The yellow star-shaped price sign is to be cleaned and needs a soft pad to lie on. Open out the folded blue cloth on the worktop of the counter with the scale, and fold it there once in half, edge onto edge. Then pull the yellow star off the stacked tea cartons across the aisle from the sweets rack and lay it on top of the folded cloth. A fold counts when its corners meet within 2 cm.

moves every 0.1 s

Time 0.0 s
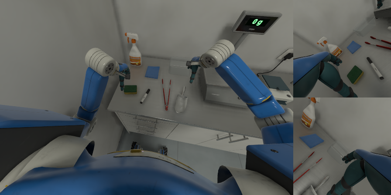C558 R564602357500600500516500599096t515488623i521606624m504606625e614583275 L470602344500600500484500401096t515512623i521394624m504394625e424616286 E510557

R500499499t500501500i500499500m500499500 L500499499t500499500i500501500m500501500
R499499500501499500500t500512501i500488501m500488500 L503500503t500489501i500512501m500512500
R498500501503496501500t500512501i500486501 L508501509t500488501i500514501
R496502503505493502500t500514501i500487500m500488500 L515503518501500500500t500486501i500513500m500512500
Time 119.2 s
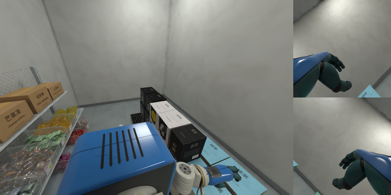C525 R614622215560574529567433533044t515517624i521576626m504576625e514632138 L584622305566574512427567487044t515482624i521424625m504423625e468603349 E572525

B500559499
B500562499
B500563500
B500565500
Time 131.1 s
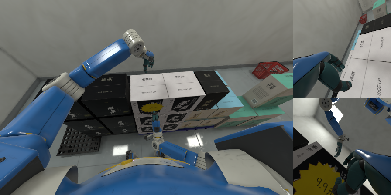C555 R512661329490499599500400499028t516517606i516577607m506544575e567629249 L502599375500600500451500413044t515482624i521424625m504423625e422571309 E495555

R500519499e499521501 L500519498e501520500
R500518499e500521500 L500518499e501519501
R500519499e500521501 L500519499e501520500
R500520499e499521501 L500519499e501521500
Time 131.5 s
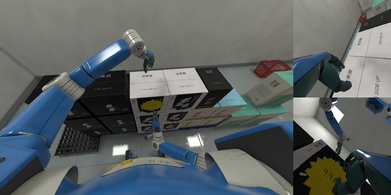C555 R512661329490500599500400500028t516517606i516577607m506544575e567629249 L502599375500600500451500413044t515482624i521423625m504423625e422571309 E495555

R500520499e499521501 L500520499e501521500
R500519499e499521501 L500519499e501520500
R500518499e500521500 L500518499e500520500
R500518499e500521500 L500518499e500520500
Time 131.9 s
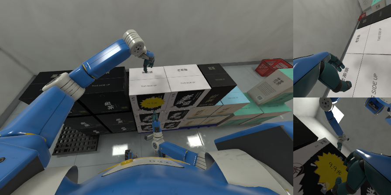C555 R512661329490499599500400499028t516517606i516577607m506544575e567629249 L502599375500600500451500413044t515482624i521423625m504423625e422571309 E495555

R500518499e500521500 L500518499e500520500
R500519500e499521501 L500519499e500520500
R500518500e500520501 L500518499e501520500
R500515499e502520500 L499515499e501518501
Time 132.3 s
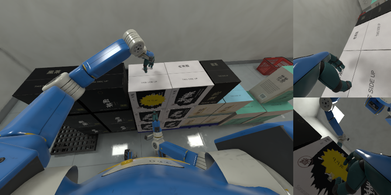C555 R512660330490499599500400499028t516517606i516577607m506544575e567629249 L502599375500600500451500413044t515482624i521423625m504423625e423571309 E495555

R500509499e505517498 L500509499e501514501
R500503499e503509499 L500502499
L500499498
hold
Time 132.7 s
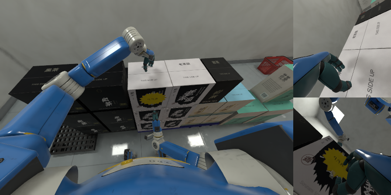C555 R512659329490500599500400500028t516517606i516577607m506544575e568629248 L502597375500600500451500413044t515482624i521423625m504423625e423571310 E495555

hold
hold
R499499503 L500507499
R499499508 L500514499
R499499511 L500518499
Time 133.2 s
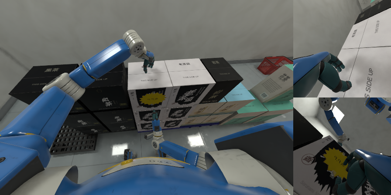C555 R512659331490499599500400499028t516517606i516577607m506544575e568629249 L502600375500600500451500413044t515482624i521423625m504423625e422573309 E495555

R499499511 L500517499
R499498512501500499500 L500515498
R499498512 L500510498
R498498511500500500500 L500508499
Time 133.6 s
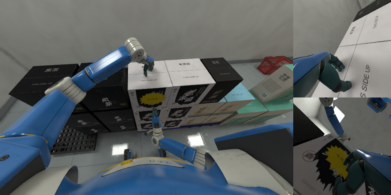C555 R511658337490499599500400498028t516517606i516577607m506544575e566629253 L502606375500600500451500413044t515482624i521424625m504424625e422576308 E495555

R498499511 L499510499
R499499511 L499513499
R499499510 L500512500
R500499506 L500512500
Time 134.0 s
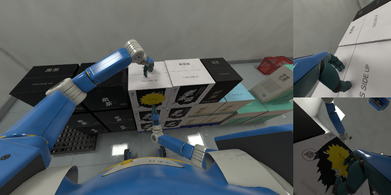C555 R511658342490499599500400499028t516517606i516577607m506544575e564629257 L502608375500600501451501413044t515482624i521424625m504424625e423577308 E495555

Lt500501501
hold
R500500501 Li500500501
Lm500500501
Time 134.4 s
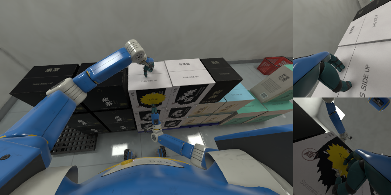C555 R511658342490499599500400499028t516517606i516577607m506544575e564629258 L502608376500600500451500413044t515483624i521424625m504424625e423577309 E495555

L499511499
hold
Li500499500
R500500501
R500501502 Li501498500
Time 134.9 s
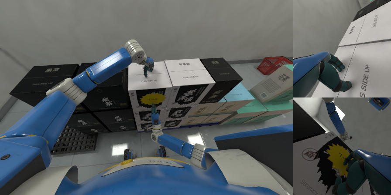C555 R511658342490499599500400499028t516517606i516577607m506544575e564629258 L502608376501600501451501413044t515483624i521424626m504423626e423577308 E495555

Lm500500499
R500500502
hold
R500500501 Li500499500
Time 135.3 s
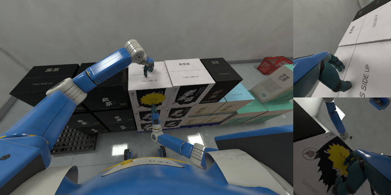C555 R511658343490499599500400499028t516517606i516577607m506544575e564629259 L502608376500600500451501413044t515482624i521424626m504424625e423577309 E495555

R500500502 Lm500500501
R500499504
R500499506 Lt501501501
R499499507 L499512500
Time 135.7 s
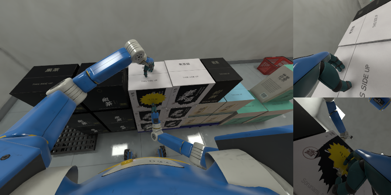C555 R511658344490499599500400499028t516517606i516577607m506544575e563629259 L502608376500600500451500413044t515482624i521423625m504424625e423577309 E495555

R499499508 L499513500
R499499508
R500500506 L499513499
hold
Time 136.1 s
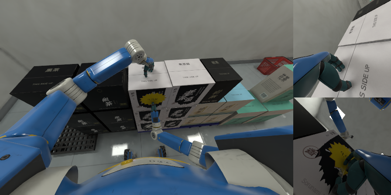C555 R510658346490499599500400499028t516518606i516577607m506544575e562629261 L502608376500600500451500413044t515482625i521423626m504423625e423577309 E495555

Lt501502501
R500499505t500499501 Li499501500
hold
Ri500500501 L499513500500500500500t502503500i500501500
hold
R500499505t501499500 Lt502504500
R500496505i500500501 Lm500500499
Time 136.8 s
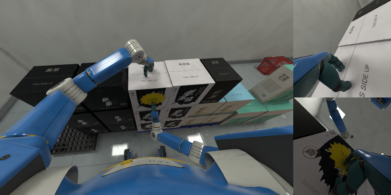C555 R510658346490499599500400499028t516517607i516577607m506544575e562629261 L502608376500600500451500413044t515482624i521424625m504424625e423577309 E495555

R500494505
R500492505t500499500
R500492505 Lm500500501
R500491505
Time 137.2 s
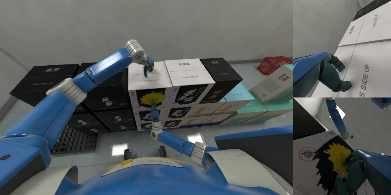C555 R510655346490499599500400499028t516516607i516575607m506544575e565629260 L502608376500600500451501413044t515482624i521424625m504424625e423577309 E495555

R500491505i499502501
R500491505 Lt502504501
R500489505i500502501
R500488505t500503499i500502501
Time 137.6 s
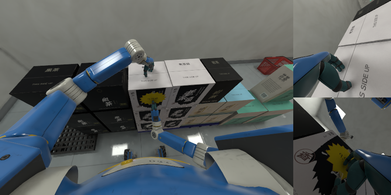C555 R510653346490499599500400499031t516515607i516577608m506544575e567628259 L502608376500600500451500413044t515482624i521424625m504424625e423577309 E495555

R500488505t500504499
R500490505t500502500
R500489505t499503499i500496499m500500499 Lt502505501i501501500
R500488504t500506499i501492498m500500497e504500496
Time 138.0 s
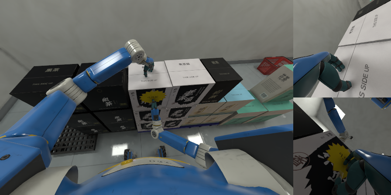C555 R510649346490500599500400500029t517516607i516576607m506544574e569628258 L502608376500600500451500413044t515482624i521424625m504424625e423577309 E495555

R500487504t500508499i501491498e504500496
R499483504t499502500i500502501m500500501
R501487503t500498500
R500488503t500496500 Lt503506501m499500500
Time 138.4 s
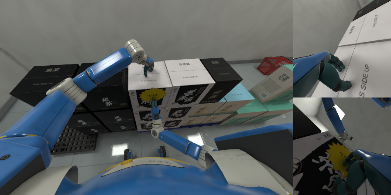C555 R510644347490499599500400499027t516517606i517574607m506544574e572628256 L502608376500600500451500413043t515482625i522424625m504424625e423577309 E495555

R500488503t500498500i499504501 Lt503506500i499500499
R500488503
R500486504i499503501 Li499500500
R500483504 Lt503506501m500499500
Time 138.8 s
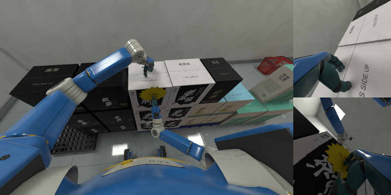C555 R510640346490499599500400499031t516515607i516578608m506544574e574628255 L502608376500600500451500413044t515482624i521424625m503424625e423577308 E495555

R500484504t499502499
R500487504t500502499
R500488504
R500488504
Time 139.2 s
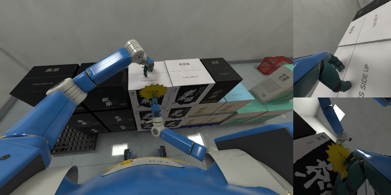C555 R510635346490499599499400499030t516516607i516578607m506544574e576627255 L502608376500600500451500413044t515482624i521424625m504423625e423577309 E495555

R500487503t500502499i500499500 Lt503507501i501500500
R500483503
R500485503t499503499 Lm501500500
R500488503 Lt503507501
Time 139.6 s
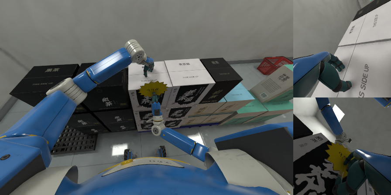C555 R510630347490499599500400499028t516517606i516578607m506544574e578627254 L502608376500600500451500413044t515482624i521424625m504423625e423577309 E495555

R500490503i500499501
Li500500501
hold
Rt500501499
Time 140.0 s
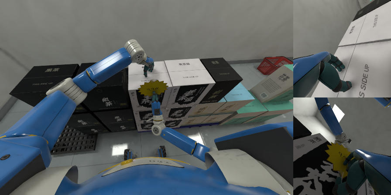C555 R510629347490499599500400499028t516517607i516577607m506544574e579627254 L502608376501600501451501413044t515483624i521424626m505423625e423577308 E495555

hold
L499511498t501499501i500506500m500504500
L499506498t500497500
L499500498t500496500m500504500
L499494498t500495500m500504500
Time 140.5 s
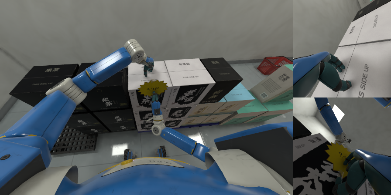C555 R510628346490499599500400499028t516517606i516577607m506544574e579627253 L502608375501600500451501413039t515480624i521426626m505427625e422577308 E495555

L500489498t500496500i500505499
Rt501500500i500499501 L500484498t501489498i500509498m500503499
Rt501499500 L500481496500499500500t502476493i499517495m500508498
L500477494500494500500t500497500i500502500m500501500
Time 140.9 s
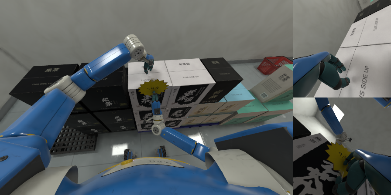C555 R510628346490498599500400498027t516518606i516577608m506544574e579626253 L502602374500600500452500412018t516467622i521438624m505432624e422574309 E495555

L501473491500489500500t499508502i500493502
L501467487500485500500
R500500500t499499500 L502463483500483500500
L503464480500483501500e508480508
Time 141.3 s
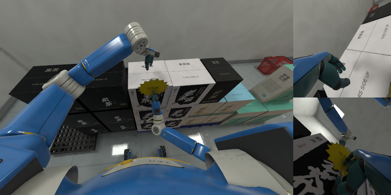C555 R510628346490498599500400498028t517518606i516577608m506544574e579626253 L503589369501600500470500405028t515475624i521432626m505431625e424569311 E495555

L504472476500483501500
L506484468500483500500
L509494462499484500500e512497503
L509501460499484500500e510490504
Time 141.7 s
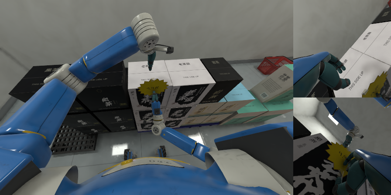C555 R510628346490498599500400498028t516517606i516577608m506544574e579626253 L505582356501600500495500400029t515475624i521431626m505431625e428565313 E495555

L509506465500486500500e509484505
L506512476500491501500e502489503
L503517486499495501500e498493501
L500521494499498500500e495494500
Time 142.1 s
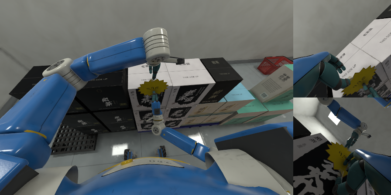C555 R510628346490498599500400498028t516517606i516577608m506544574e579627253 L508586345500600501510501400029t515475624i521431626m505431625e430560315 E495555

L499523498e494493500
L499523500e493498499
L500521500e497503499
L499520500
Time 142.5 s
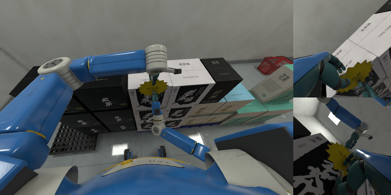C555 R510628346490498599500400498028t516517606i516577608m506544574e579627253 L508596345500600500510500400029t515475624i521431626m505431625e428559314 E495555

L499515500
L499507500
hold
hold
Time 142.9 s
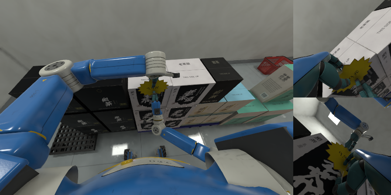C555 R510628346490498599500400498028t516517606i516577608m506544574e579626253 L508600345500600500510500400029t515475624i521431626m505431625e427561314 E495555

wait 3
L499499500
Ri499500500 L499499501
Ri499500500
Ri500501500
hold
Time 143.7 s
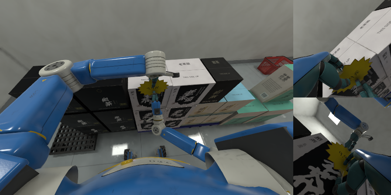C555 R510628346490499599500400499028t516517606i516577607m506544574e579626253 L508600345500600500510500400029t515475624i521431626m505431625e427561314 E495555

Ri500500501
Lt500495500i500505500m500503501
Ri500499500 Li500506500
Lt500495500i500506500m500504500
Lt500496500i500506500m500505500
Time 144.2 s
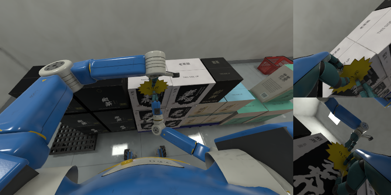C555 R510628346490499599500400499028t516517606i516577607m506544574e579626253 L508600345500600500510500400019t515470624i521437626m505435625e427561314 E495555

Lt500496500i500506500m499505500
Lt500496500i500506500m499505500
Ri500500501 Lt500496500i500506500m500505500
Lt500496500i500506500m500505500
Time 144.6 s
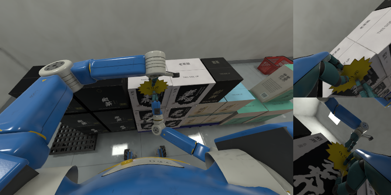C555 R510628346490499599500400499028t516517606i516577607m506544574e579626253 L508600345500600500510500400008t515465624i521445626m504441626e427561314 E495555

Lt500496500i500506499m500505500
Lt500496500m500506500
Lt500495500i500502499m500506500
Ri499501500 Lt500495500
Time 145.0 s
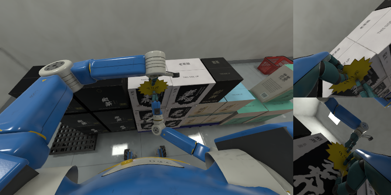C555 R510628346490499599500400499028t516517606i516576608m506544574e579626253 L508600345500600500510500400000t515461625i521447626m504447626e427561313 E495555

Lt500498500m500501500
Lt500496498i500505498m500502498
Lt501493497i499507498m501504498
Lt501491496i499508497m501505497
hold
Ri500500501 Lt501491497i499508497
hold
hold
Lt501490497
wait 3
